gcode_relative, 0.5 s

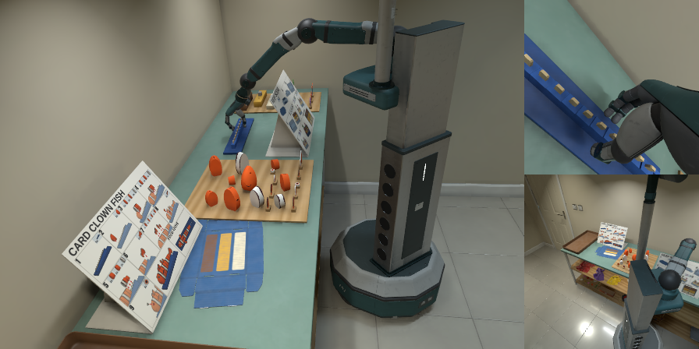R 554 496 877, -3 -20 -98, 58 79 -18, 44, tips 15 17 125, 24 76 126, 6 76 126. Base. Camera -1047 1152 1637, 77 -36 -52, -48 -87 -9

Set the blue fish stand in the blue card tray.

G91 G1 X0.1 Y0.0 Z-9.8 A0.0 B0.0 C0.0 S38.0
M100 (thumb) 0.0 2.2 -0.2
M100 (index) -0.3 -2.0 0.3
M100 (middle) -0.1 -1.5 0.0
